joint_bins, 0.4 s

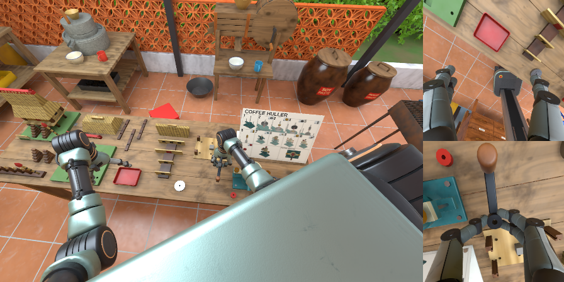R joints 7 3 73 9 -83 -53, 433 -239 849, -6 10 -99, 63 78 4, 14, tips 0 -16 144, 12 14 145, -12 16 145. L joints 24 0 79 0 -104 90, 545 238 1011, 0 0 -100, 0 -100 0, 126, tips 0 75 145, 12 -74 147, -12 -74 147. Torso joints 933. Base. Head -26 57. Camera 117 -30 1680, 48 -24 -84, -44 -90 0

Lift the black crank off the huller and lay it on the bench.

151 126 59 131 170 126 1 128 128 128 128 128 128 128 128 128 128 128 128 128 128 128 255 128 128 128 128 128 128 128 128 128 128 128 128 128 128 128
